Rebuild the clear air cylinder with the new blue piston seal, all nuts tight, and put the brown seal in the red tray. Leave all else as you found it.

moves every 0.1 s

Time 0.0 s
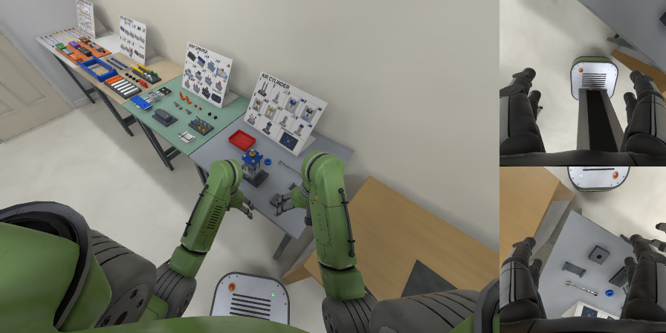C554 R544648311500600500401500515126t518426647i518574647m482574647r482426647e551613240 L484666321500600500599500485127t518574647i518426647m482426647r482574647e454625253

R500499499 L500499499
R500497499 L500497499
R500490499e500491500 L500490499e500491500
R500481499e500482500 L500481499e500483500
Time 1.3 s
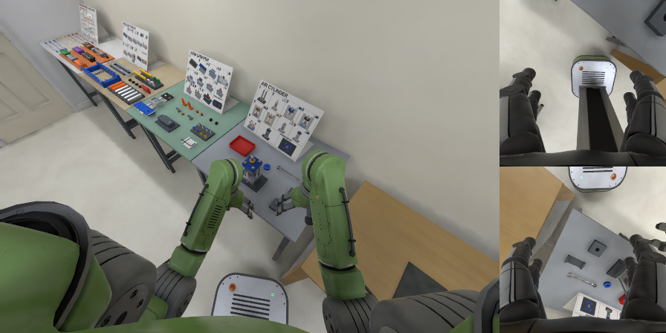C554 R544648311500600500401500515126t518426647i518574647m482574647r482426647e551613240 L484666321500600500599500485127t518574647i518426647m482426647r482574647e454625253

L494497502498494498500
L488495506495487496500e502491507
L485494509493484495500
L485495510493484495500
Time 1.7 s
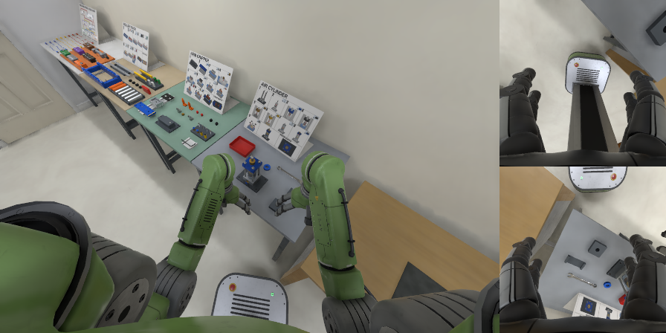C554 R544649311500600500401500515126t518426647i518574647m482574647r482426647e551614240 L481666323505600494600495500127t518574647i518426647m482426647r482574647e455623256

L485496509494484495500
L485495509494484495500
L485495509494484496500
L485495509493484496500
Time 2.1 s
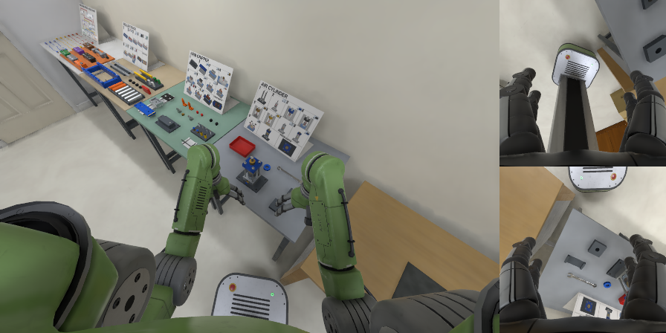C554 R544649311500600500401500515126t518426647i518574647m482574647r482426647e551614239 L475664327515598487597489524127t518574647i518426647m482426647r482574647e455621261

L485495509494484495500
L485495509494484495500
L485495508494484495500
L485495508493484496500
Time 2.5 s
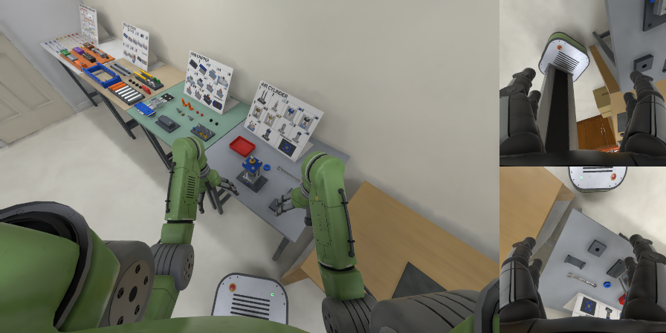C554 R544649311500600500401500515126t518426647i518574647m482574647r482426647e551614239 L469662331525595482587485547127t518574647i518426647m482426647r482574647e454618266

L486495509493485496500
L486495509494485495500
L485495508494484495500
L484495508494484495500
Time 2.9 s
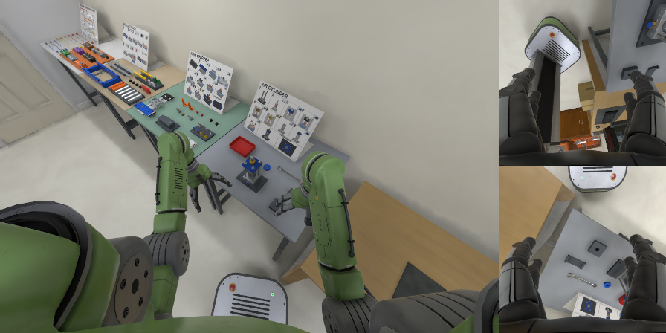C554 R544649311500600500401500515126t518426647i518574647m482574647r482426647e551614239 L464660335536591480574485566127t518574647i518426647m482426647r482574647e451614272

L485495508494484496500
L485495509494484496500
L486495509494484495500
L486496508494484495500
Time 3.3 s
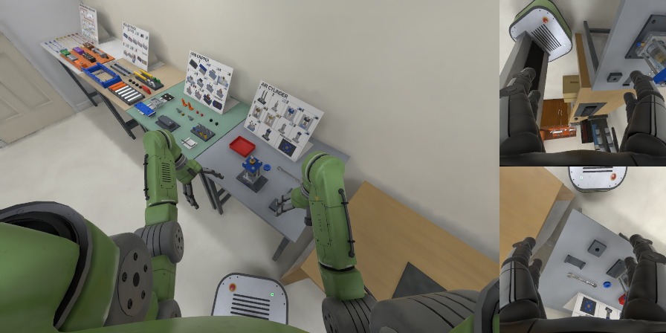C554 R544649311500600500401500515126t518426647i518574647m482574647r482426647e551614239 L458658338546587481558488581127t518574647i518426647m482426647r482574647e447611276

L485496508494484495500
L485495508493484496500
L486495508493484496500
L486495508494484495500
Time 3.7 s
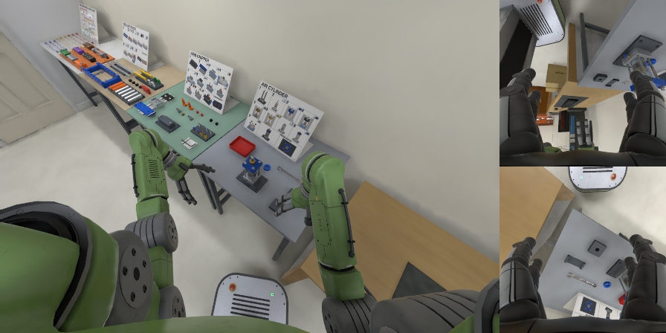C554 R544649311500600500401500515126t518426647i518574647m482574647r482426647e551614239 L452656342557581484534494594127t518574647i518426647m482426647r482574647e443610280

L486495508494484495500
L487495507494485496500
L492497504497491497500
L497498500499497499500
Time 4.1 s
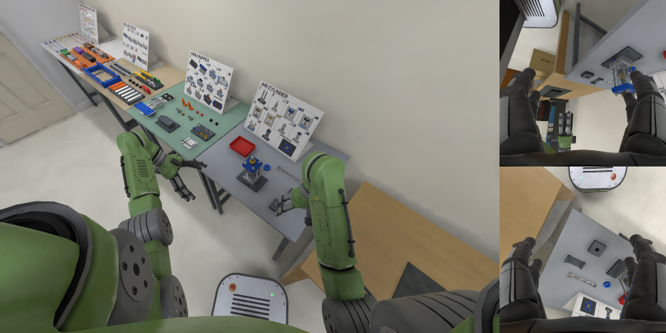C554 R544649311500600500401500515126t518426647i518574647m482574647r482426647e551614239 L447655346564576490516500599127t518574647i518426647m482426647r482574647e440610282

hold
hold
hold
hold
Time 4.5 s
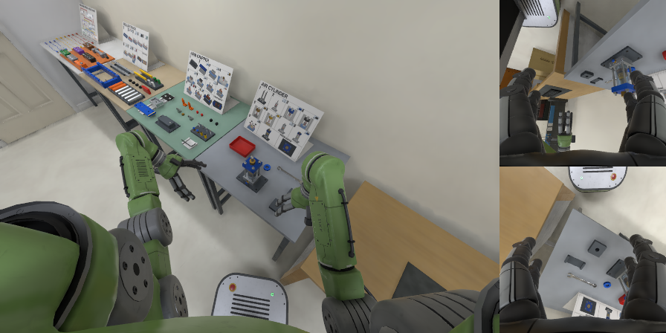C554 R544649311500600500401500515126t518426647i518574647m482574647r482426647e551614239 L447655346564576490515500599127t518574647i518426647m482426647r482574647e439610282

R500500499
L501499498
hold
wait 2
B501502497
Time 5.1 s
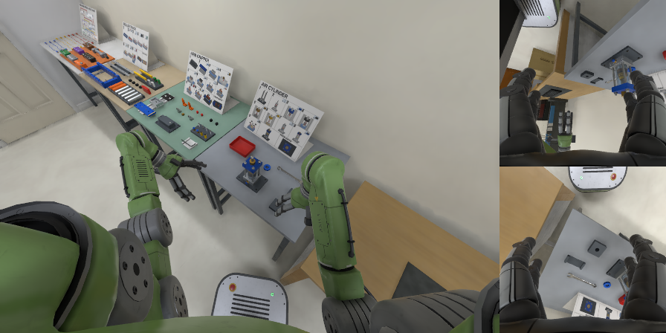C554 R544649311500600500401500515126t518426647i518574647m482574647r482426647e551614239 L447655346564576490515500599127t518574647i518426647m482426647r482574647e440610282

B504509490
B508519479
B512530467
B516539457
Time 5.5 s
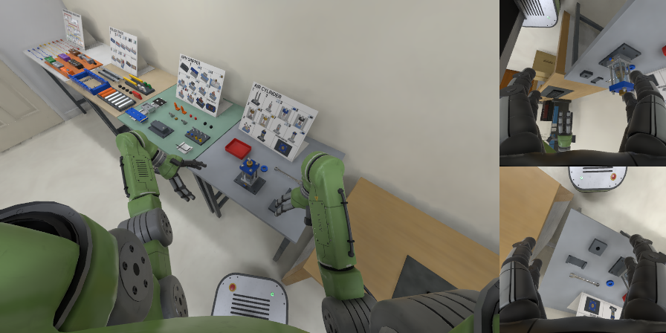C554 R543649311499600500401499515126t518426647i518574647m482574647r482426647e551614240 L446654346564577490515500599127t518574647i518426647m482426647r482574647e439610281

B520546449
B524552442
B526556436
B527559433
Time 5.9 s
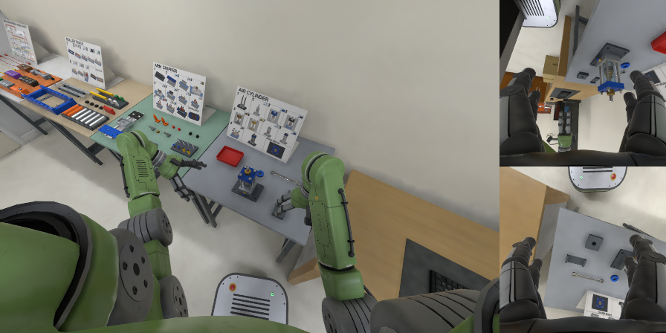C554 R544649311500600500401500515126t518426647i518574647m482574647r482426647e554614240 L447655346564576490515500599127t518574647i518426647m482426647r482574647e442610280

B527559432
B527558434
B525555437
B523550443
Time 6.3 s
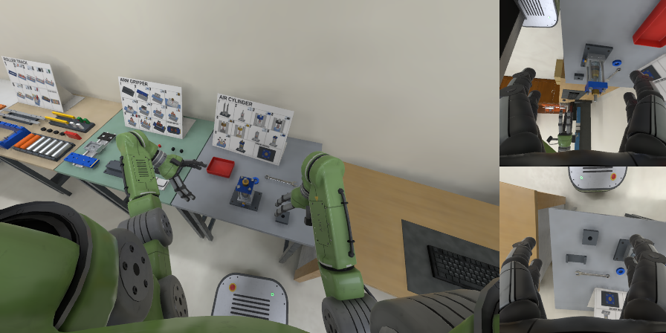C554 R544649311500600500401500515126t518426647i518574647m482574647r482426647e554614239 L448655346564576490515500599127t518574647i518426647m482426647r482574647e442609279

B519544450
L503498498 B516536459
B511527470
B507517482
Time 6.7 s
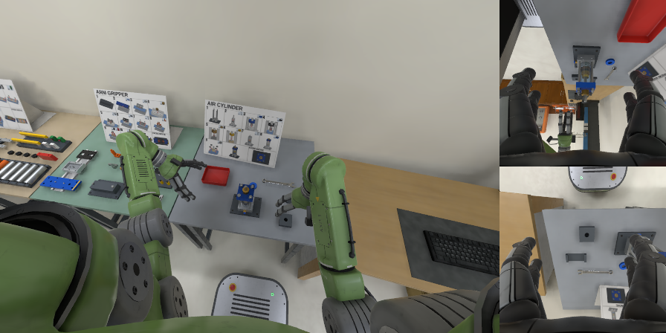C555 R545649310500600500401500515126t518426647i518574647m482574647r482426647e554614238 L448655345564576490515501599127t518574647i518426647m482426647r482574647e442609280

hold
hold
hold
hold
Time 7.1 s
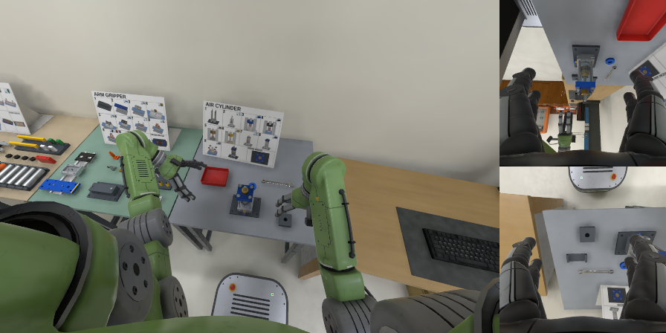C554 R544649311500600500401500515126t518426647i518574647m482574647r482426647e551614239 L448654345564576490515500599127t518574647i518426647m482426647r482574647e440609282

hold
hold
hold
hold
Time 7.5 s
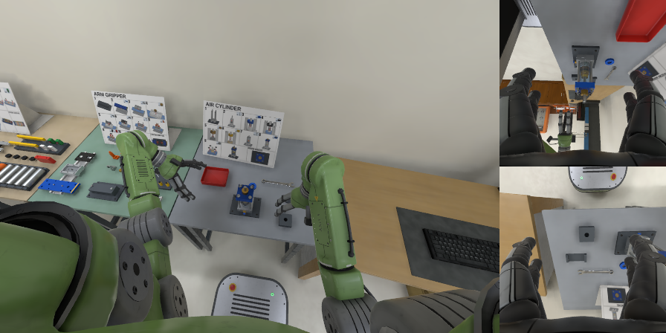C554 R544649311500600500401500515126t518426647i518574647m482574647r482426647e551614239 L447655346564576490515500599127t518574647i518426647m482426647r482574647e440610282

hold
hold
hold
hold
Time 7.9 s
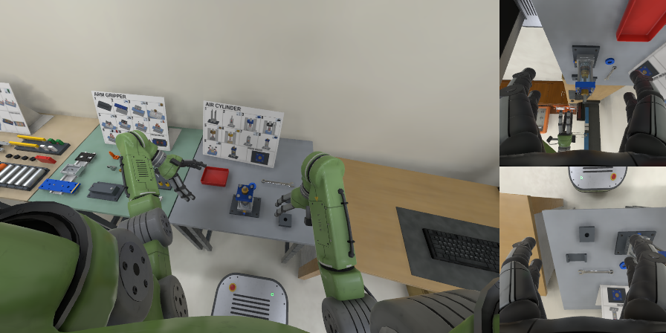C554 R544649311500600500401500515126t518426647i518574647m482574647r482426647e551614239 L447655346564576490515500599127t518574647i518426647m482426647r482574647e439609282

hold
hold
hold
hold
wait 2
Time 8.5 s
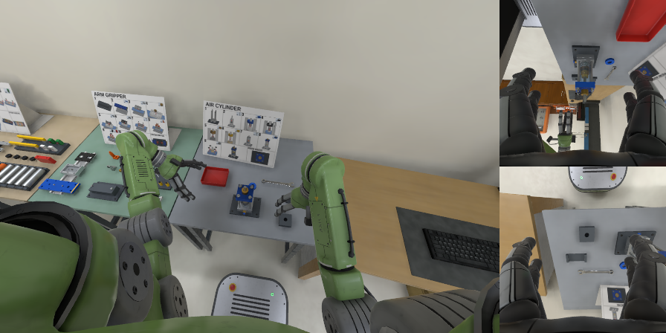C554 R544649311500600500401500515126t518426647i518574647m482574647r482426647e551614239 L447655346564576490515500599127t518574647i518426647m482426647r482574647e440609282

hold
hold
R500501501500498500500t500506500i500494500m500494500r500506500
R500503504500496500500t500512500i500489500m500489500r500511500
R500507510500492500500t500511500i500489500m500489500r500511500
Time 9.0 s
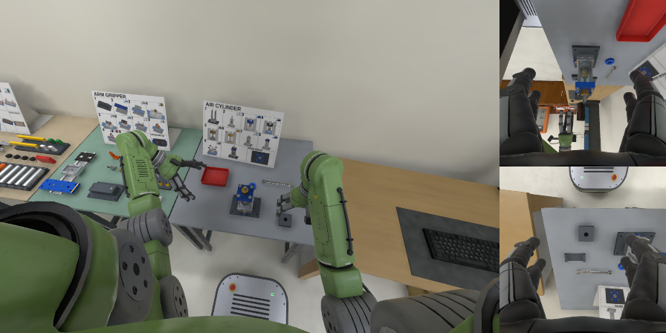C554 R544650312500600499401500511114t518435647i518565647m482565647r482435647e551614240 L447655346564576490515500599127t518574647i518426647m482426647r482574647e440610282

R500510515500489500500t500509499i500489499m500489499r500511499
R500513519500485500500t500506500i500489500m500489500r500511500
R499514522501483500500t500505500i500489500m500489500r500511500
R498515524501482500500t500506500i500488500m500488500r500512500
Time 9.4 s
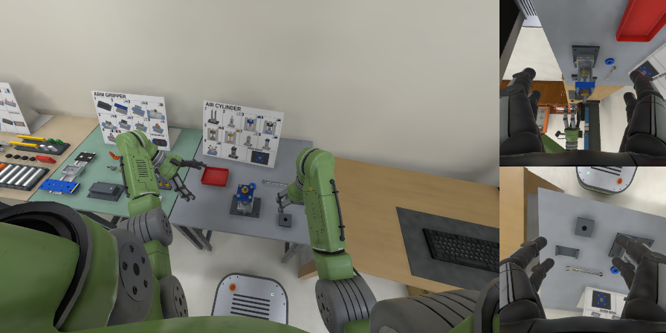C554 R543655320500600499400500492095t518442647i518554647m482554647r482446647e550617247 L447655346564576490515500599127t518574647i518426647m482426647r482574647e440610282

R498516524501482500500t500507500i500489498m500489498r500511498e498503520
R499516524501482500500t500508500i500489493m500489493r500511493e498501519
R499516524501482501500t500508500i500488487m500488487r500512487
R499515524501481501500t500508498i500488486m500488486r500512486
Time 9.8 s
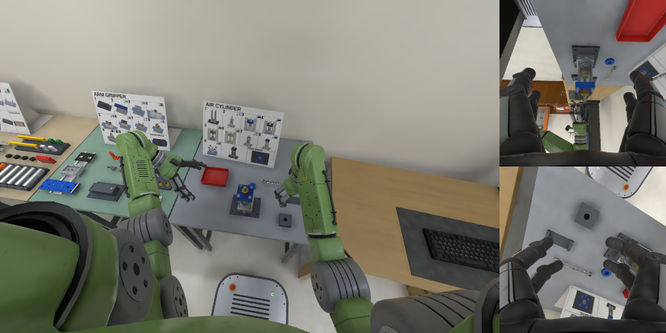C554 R542663331500600498407499464067t518453647i518536637m482536637r482464637e550618256 L447655345564576490515500599127t518574647i518426647m482426647r482574647e440610282

R500515524502481500500t500509494i500489490m500489490r500511490
R500516524502482500500t500509491i500489496m500489496r500511496
R499516524501482500500t500510488i500490499m500490499r500510499
R499516523501482500500t500511490i500495500m500495500r500505500
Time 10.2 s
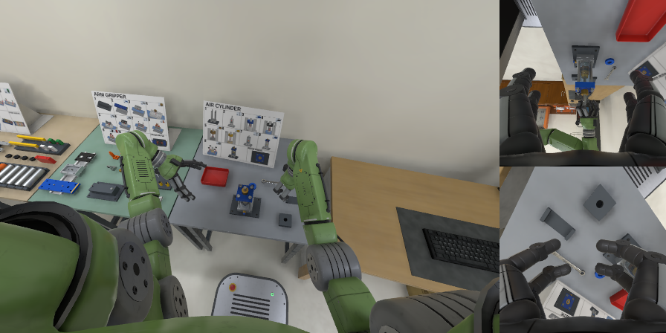C554 R542670342500600499420499441042t518466635i518524631m482524631r482476631e549619265 L447655345564576490515500599127t518574647i518426647m482426647r482574647e440610282

R499516523501481500500t500509493i500495500m500495500r500505500
R499516524501481501500t500508497
R499515524502482501500t500507499
R499515524502482500500t500506500
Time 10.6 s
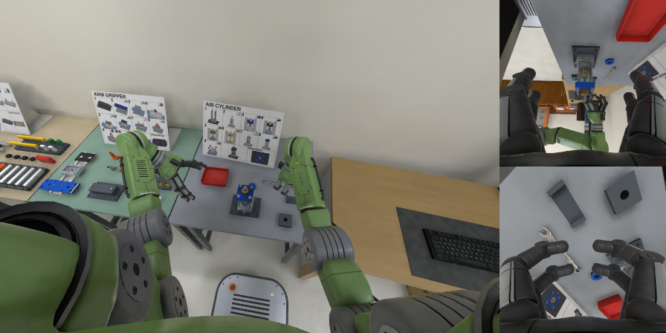C554 R542676351500600499435499424029t518475631i518520631m482520631r482480631e548618274 L447655345564576490515500599127t518574647i518426647m482426647r482574647e440610282

R500516524501482500500t500505500
R500516524501482500500t500503498i500494497m500494497r500506497
R500516523501482500500t500501500i500500499m500500499r500500499
R499516523502481500500i500501500m500501500r500499500
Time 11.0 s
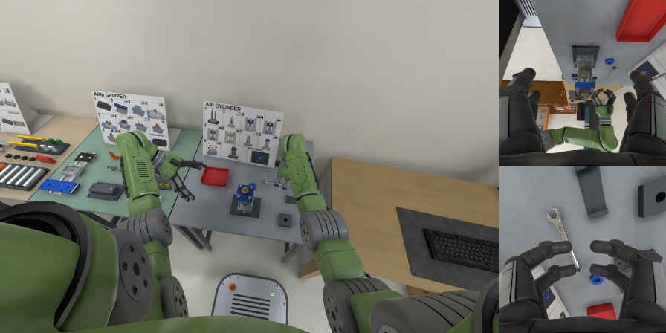C554 R541683362500600499460499408022t518480630i518518629m482518629r482482629e547616285 L447655345564576490515500599127t518574647i518426647m482426647r482574647e440610281

R499515523502482500500
R499514521501484501500
R500511518501486501500
R501508512501490500500
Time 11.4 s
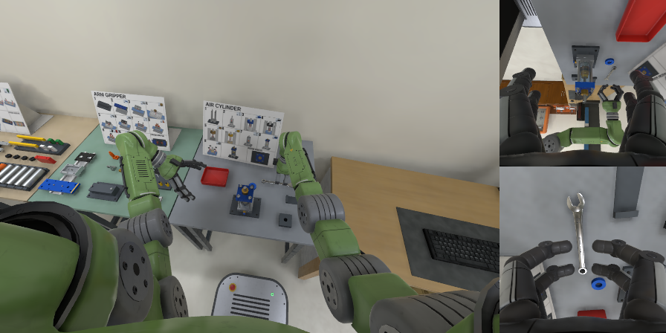C554 R541689371500600499481499402024t518480631i518520630m482520630r482480630e547612294 L447655345564576490515500599127t518574647i518426647m482426647r482574647e440610281

R501505506502494500500
R500502502
R500500500501499500500
hold
